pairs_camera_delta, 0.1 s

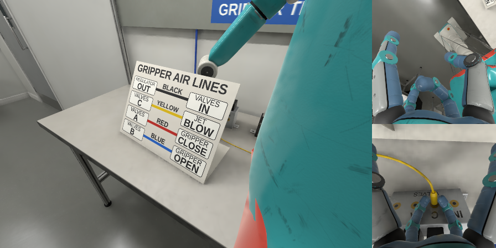R 92 -34 657, 8 73 68, -18 -66 73, 100, tips 0 -95 109, 95 0 109, 0 18 123, -20 0 125. L -310 -194 -69, 0 82 58, 54 -49 68, 50, tips 0 32 123, 73 0 123, 0 -32 123, 17 0 79. Base. Head -57 35. Camera 408, 0 -81 -58

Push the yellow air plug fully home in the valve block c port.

R: position x=-3 y=+6 z=-3 rotation rx=-1.7 ry=-0.6 rz=+0.9 grip=+1 thumb thumb_x=+0 thumb_y=+0 thumb_z=+0 index index_x=+0 index_y=+0 index_z=+1 middle middle_x=+0 middle_y=+0 middle_z=+1 ring ring_x=+2 ring_y=+0 ring_z=-1 | L: position x=+0 y=+0 z=+0 grip=-1 thumb thumb_x=+0 thumb_y=+0 thumb_z=+0 middle middle_x=+0 middle_y=+0 middle_z=+0 ring ring_x=+0 ring_y=+0 ring_z=+0 | base forward=+0 left=+0 turn_left=+0.0
